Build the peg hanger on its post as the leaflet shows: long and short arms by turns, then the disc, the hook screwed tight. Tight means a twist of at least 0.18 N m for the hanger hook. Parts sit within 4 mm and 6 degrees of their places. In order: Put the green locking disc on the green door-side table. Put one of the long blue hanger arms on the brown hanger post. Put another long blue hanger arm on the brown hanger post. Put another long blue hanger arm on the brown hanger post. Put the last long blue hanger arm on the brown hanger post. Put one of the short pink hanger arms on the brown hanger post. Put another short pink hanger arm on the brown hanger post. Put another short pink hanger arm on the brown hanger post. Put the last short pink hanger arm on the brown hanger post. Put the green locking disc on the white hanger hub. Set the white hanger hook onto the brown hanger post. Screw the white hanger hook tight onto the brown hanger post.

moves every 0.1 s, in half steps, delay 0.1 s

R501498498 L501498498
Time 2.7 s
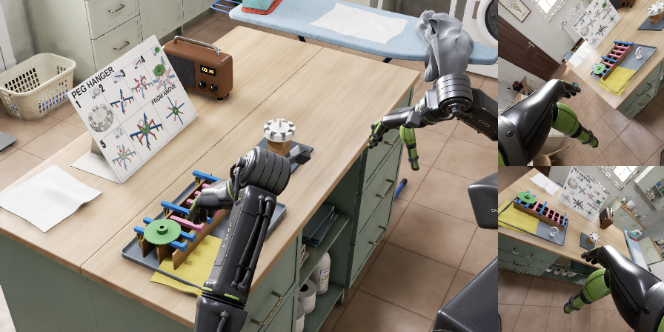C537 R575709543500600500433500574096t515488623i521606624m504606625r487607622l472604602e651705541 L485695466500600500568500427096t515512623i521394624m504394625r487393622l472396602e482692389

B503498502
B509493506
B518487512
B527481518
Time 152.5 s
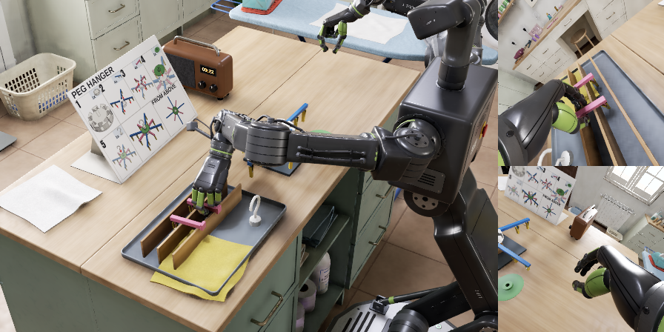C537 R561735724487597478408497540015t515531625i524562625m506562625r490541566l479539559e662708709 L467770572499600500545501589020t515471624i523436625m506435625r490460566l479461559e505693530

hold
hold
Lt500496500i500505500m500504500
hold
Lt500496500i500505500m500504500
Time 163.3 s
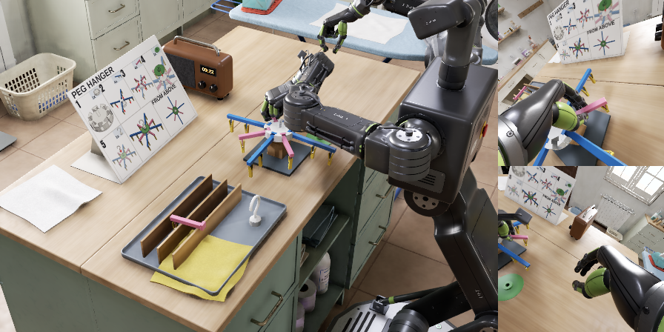C537 R561735724487597477408497540015t515531625i524562625m506562625r490541566l479539559e662708709 L514765669485598509596512526006t514464624i522443626m506443624r490457556l478458551e528715596

Lt501481493i499511496m500508497
Lt500493498i498503499m499503499
Lt500501500i498498500m499499500
Lt500503500i499497500m499497500
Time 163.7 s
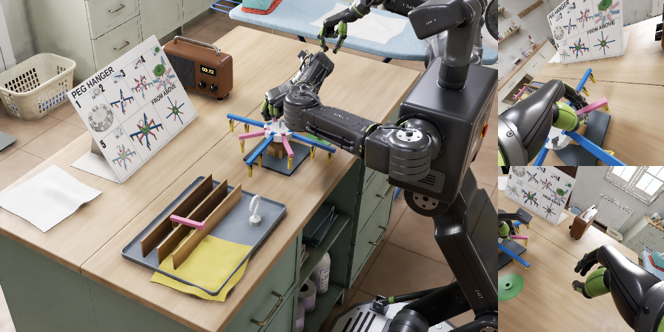C537 R561735724487597478408497540015t515531625i524562625m506562625r490541566l479539559e662708709 L514765669485598509596512526007t514465624i524443626m506442625r490457556l478458551e528715596

Lt500504500i499495500m500495500
hold
Li499496500m500498500r500501502l500501501
Li501498500m500499500r500502504l500502504
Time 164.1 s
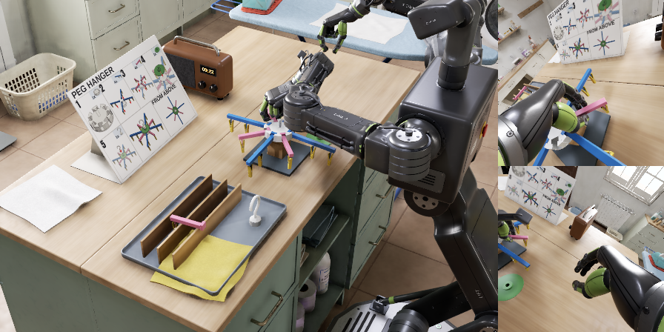C537 R561735724487597477408497540015t515531625i524562625m506562625r490541566l479539559e662708709 L514765669485598509596512526016t514469624i522438626m506438625r490457556l478458551e528715596

Lr500502507l501503504
Lt501501501m501499501l501502505
Ll500500503
Lr500500502l500500503
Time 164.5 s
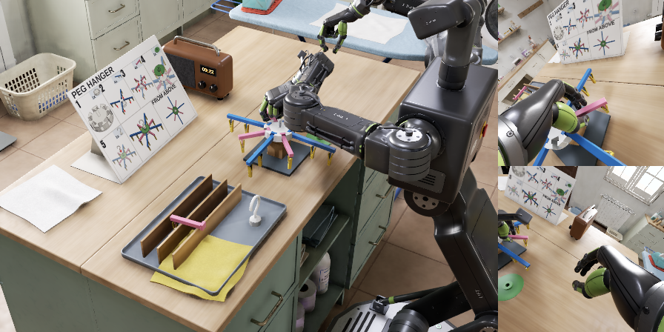C537 R561735724487597478408497540015t515531625i524562625m506562625r490541566l479539559e662708709 L514765669485598509596512526018t514470624i523436626m506437625r490459562l479461555e528715596

Lr500500502l500500503
Lr500500502l500500502
L502490496r500500502l500500502
L502480496500500497500
L501462499497500494500
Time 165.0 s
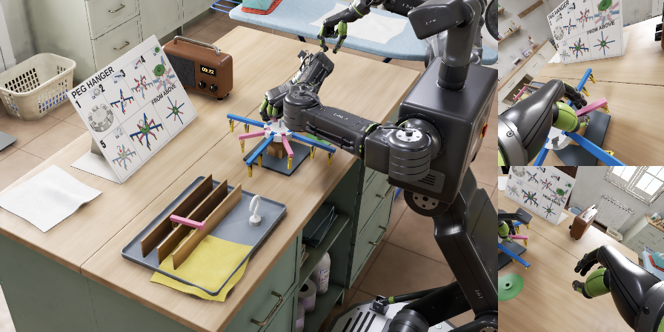C537 R561735724487597478408497540015t515531625i524562625m506562625r490541566l479539559e662708709 L514764669485598509596512526019t515470625i523436626m507436626r490459565l478461559e528714596

L500446497496498493500
L495430486496496493500e496452498
L485426467495494491500e486434485
L472446441496488493500e470436465
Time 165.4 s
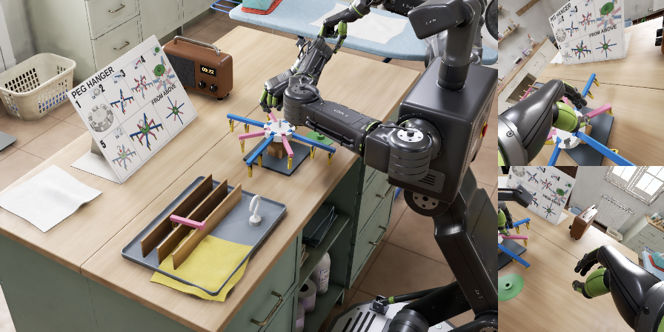C537 R561735724487597477408497540015t515531625i524562625m506562625r490541566l479539559e662708709 L514754668490599506596508527019t515470625i523436626m507436626r490459566l478461560e528708596

L463478423499484496500
L458492418500482497500e456484445
L460502417497482497500e463476447
L458498418499482499500e470456445
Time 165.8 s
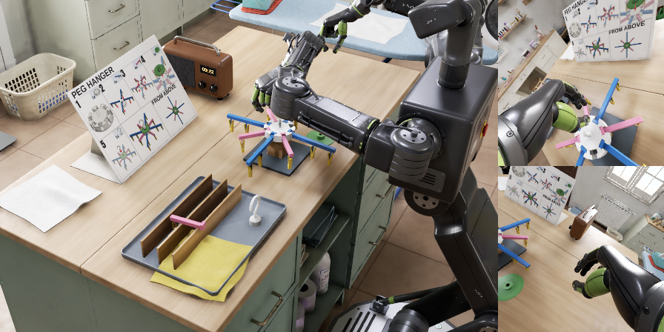C537 R561735724487597478408497540015t515531625i524562625m506562625r490541566l479539559e662708709 L507747654493600504593505537019t515470625i523436626m507436626r490459566l478461560e519699586

L457496420499482499500e478446444
L458500418499480499500e482450446
L459498415499480499500
L459498415500482497500e482474440
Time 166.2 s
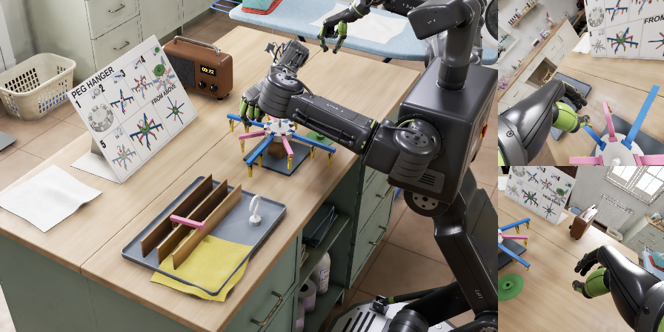C537 R561734724487597477408497540015t515531625i524562625m506562625r490541566l479539559e662708709 L498747637493600502587505549019t515470625i523436626m507436626r490459566l478461560e513689573

L460498414499482496500e492458442
L460496414499482499500e494460445
L461500415499482499500
L460500417500482497500e488496440
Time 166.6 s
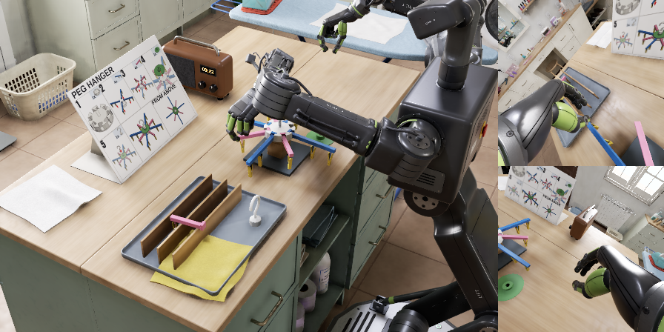C537 R561734724487597478408497540015t515531625i524562625m506562625r490541566l479539559e662708709 L489747618495600501579503561019t515470625i523436626m507436626r490459566l478461560e510681559

L458496418499482499500
L458494418499482499500
L460498417499482499500
L461500415500482497500
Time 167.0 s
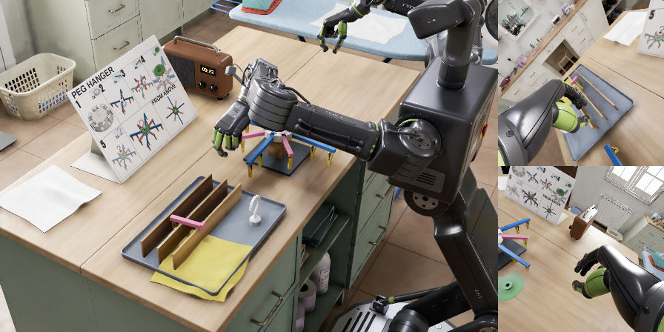C537 R561735724487597477408497540015t515531625i524562625m506562625r490541566l479539559e662708709 L480747601496600500570502571019t515470625i523436626m507436626r490459566l478461560e508681545

L461502415500482497500e500502442
L461502415500482500500
L460500417500482500500
L459498415500480497500
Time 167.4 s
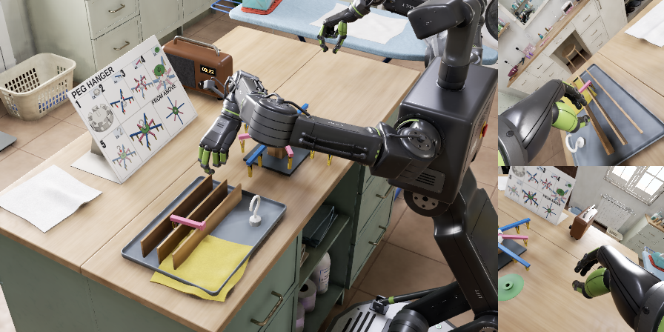C537 R561735724487597477408497540015t515531625i524562625m506562625r490541566l479539559e662708709 L471748583498600500560501580019t515470625i523436626m507436626r490459566l478461560e507682531

L456496415500482497500
L457504420500482500500e507508461
L462514425500482500500
L475534441500488500500
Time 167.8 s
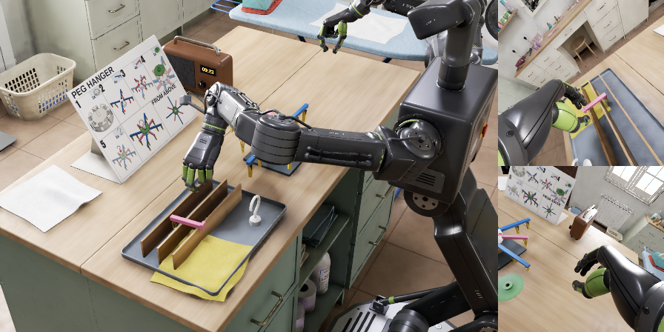C537 R561735724487597478408497540015t515531625i524562625m506562625r490541566l479539559e662708709 L462748565499600500548500588019t515470625i523436626m507436626r490459566l478461560e509685520

L487554460500492500500
L496556479
L500548492
L503532500
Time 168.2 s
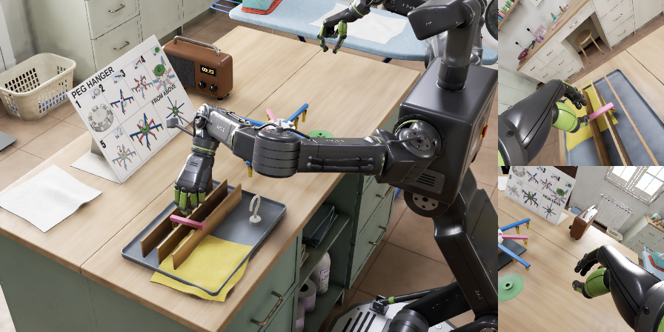C537 R561734724487597478408497540015t515531625i524562625m506562625r490541566l479539559e662708709 L458757556500600500542500591019t515470625i523436626m507436626r490459566l478461560e508690516

L503518500
L504506499
hold
hold
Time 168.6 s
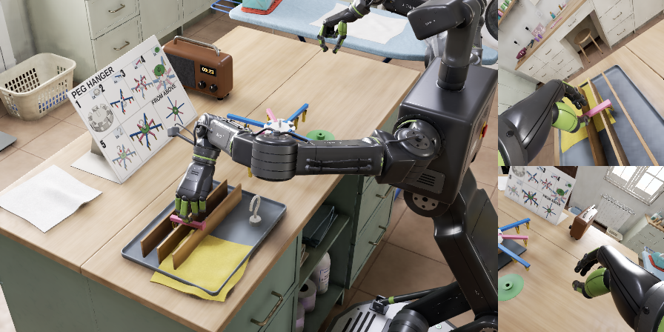C537 R561735724487597478408497540015t515531625i524562625m506562625r490541566l479539559e662708709 L458763556500600500542500591019t515470625i523436626m507436626r490459566l478461560e508692516

hold
L500502500
L500506500
L501510499
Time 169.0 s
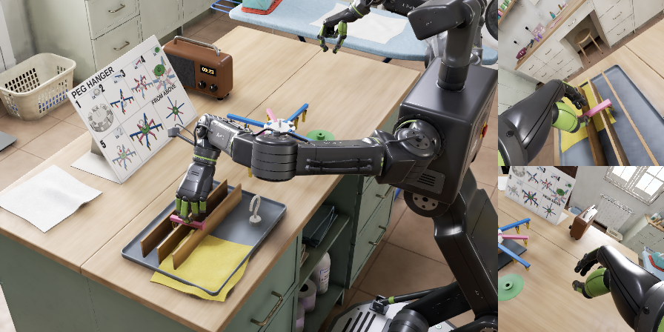C537 R561734724487597478408497540015t515531625i524562625m506562625r490541566l479539559e662708709 L458764556500600500542500591019t515470625i523436626m507436626r490459566l478461560e508692517

L500510497
L500510497
L500510497
L502512496
